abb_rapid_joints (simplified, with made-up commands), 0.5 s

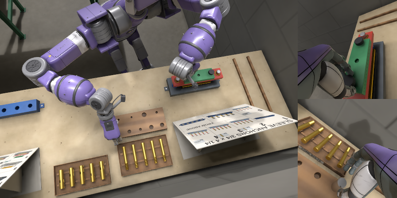R joints 145 82 -104 119 -115 75 -120, 504 -373 81, 0 0 -100, 94 -35 0, 41, tips 15 19 124, 24 75 125, 6 75 125, -10 40 66. L joints 157 7 -115 87 119 -112 170, 472 58 140, 0 0 -100, 22 -97 0, 22, tips 15 -27 125, 24 -63 126, 6 -64 126, -10 -40 66. Torso joints 323. Base. Camera 657 -340 920, -23 21 -95, 56 82 4
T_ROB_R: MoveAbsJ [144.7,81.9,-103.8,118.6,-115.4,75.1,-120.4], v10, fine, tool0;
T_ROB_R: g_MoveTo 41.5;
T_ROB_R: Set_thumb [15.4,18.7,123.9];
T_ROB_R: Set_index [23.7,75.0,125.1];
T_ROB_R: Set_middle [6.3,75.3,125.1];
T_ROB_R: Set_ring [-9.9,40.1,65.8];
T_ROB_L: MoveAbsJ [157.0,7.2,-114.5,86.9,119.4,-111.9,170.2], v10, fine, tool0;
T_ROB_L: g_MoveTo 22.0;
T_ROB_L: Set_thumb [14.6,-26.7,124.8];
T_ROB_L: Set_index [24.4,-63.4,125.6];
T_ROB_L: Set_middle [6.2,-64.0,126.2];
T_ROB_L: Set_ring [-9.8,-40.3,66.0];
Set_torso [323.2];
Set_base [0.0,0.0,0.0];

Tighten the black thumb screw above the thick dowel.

T_ROB_R: g_MoveTo 41.7;
T_ROB_R: Set_thumb [15.5,18.7,123.9];
T_ROB_R: Set_index [24.0,75.3,125.1];
T_ROB_R: Set_ring [-9.9,40.2,65.0];
T_ROB_L: MoveAbsJ [157.3,8.0,-113.6,90.1,116.0,-110.8,165.7], v30, fine, tool0;
T_ROB_L: g_MoveTo 6.3;
T_ROB_L: Set_thumb [15.8,-37.1,121.5];
T_ROB_L: Set_index [23.1,-59.4,124.5];
T_ROB_L: Set_middle [6.1,-58.7,123.9];
T_ROB_L: Set_ring [-9.8,-40.4,61.2];
Set_base [0.1,0.1,0.0];
